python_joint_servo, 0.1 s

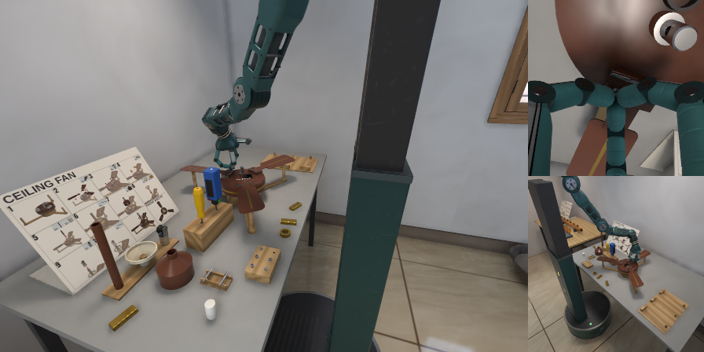R joints 28 25 50 -42 -66 -94, 439 -264 846, 0 0 -100, 15 99 0, 5, tips 0 -11 137, 9 5 137, -9 5 136. Torso joints 842. Base. Camera -65 596 1249, 34 -85 -41, -93 -36 -3
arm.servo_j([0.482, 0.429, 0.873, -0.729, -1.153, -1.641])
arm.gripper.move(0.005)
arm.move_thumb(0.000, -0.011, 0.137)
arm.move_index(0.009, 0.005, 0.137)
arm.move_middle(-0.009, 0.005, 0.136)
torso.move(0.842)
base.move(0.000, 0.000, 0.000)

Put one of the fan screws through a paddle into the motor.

arm.servo_j([0.481, 0.436, 0.857, -0.732, -1.147, -1.634])
arm.gripper.move(0.000)
arm.move_thumb(0.000, -0.007, 0.134)
arm.move_index(0.002, 0.002, 0.131)
arm.move_middle(-0.003, 0.001, 0.132)
base.move(0.000, 0.000, -0.001)
